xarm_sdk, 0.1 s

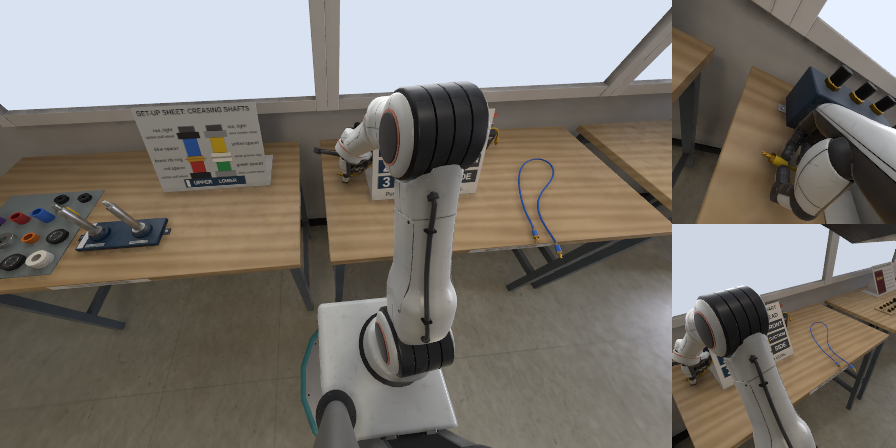R 700 36 844, 1 5 -100, 95 -33 0, 0, tips 25 51 154, 26 80 155, 9 61 102, -14 57 91, -30 55 82. Base. Camera 13 150 1518, 56 -5 -83, -10 -100 0
arm.set_servo_cartesian([700.5, 36.4, 844.3, -179.8, -2.9, 70.9])
arm.set_gripper_position(0)
arm.move_thumb(24.9, 51.3, 153.5)
arm.move_index(26.3, 80.0, 155.0)
arm.move_middle(9.1, 61.0, 102.0)
arm.move_ring(-14.0, 57.1, 91.0)
arm.move_little(-30.2, 55.5, 81.7)
base.move(0.0, 0.0, 0.0)

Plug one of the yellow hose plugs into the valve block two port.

arm.set_servo_cartesian([702.3, 43.2, 856.7, -179.8, -2.8, 71.0])
arm.move_thumb(26.8, 66.7, 146.4)
arm.move_index(28.6, 67.4, 148.0)
arm.move_middle(9.1, 61.0, 97.2)
arm.move_ring(-14.0, 57.1, 87.2)
arm.move_little(-29.1, 56.5, 77.9)
base.move(0.0, 0.1, 0.0)
